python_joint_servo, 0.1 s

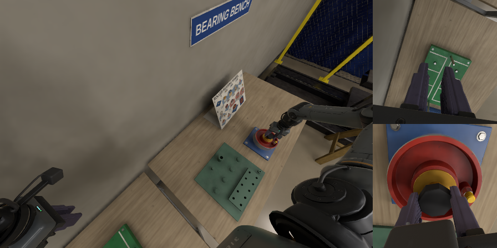R joints 24 94 -79 76 -37 15 140, 195 -723 989, -1 0 -100, -87 -50 0, 42. L joints 145 48 -125 132 -74 32 -78, 358 240 1352, 0 0 -100, -91 -42 0, 21. Torso joints 644. Base. Head -34 59. Camera 216 -38 1762, 42 -29 -86, -57 -82 0
right.servo_j([0.422, 1.642, -1.373, 1.326, -0.650, 0.263, 2.440])
right.gripper.move(0.042)
left.servo_j([2.534, 0.846, -2.177, 2.312, -1.289, 0.552, -1.359])
left.gripper.move(0.021)
torso.move(0.644)
base.move(0.000, 0.000, 0.000)
head.move(-0.602, 1.031)

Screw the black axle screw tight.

right.servo_j([0.428, 1.642, -1.379, 1.325, -0.651, 0.264, 2.640])
right.gripper.move(0.032)
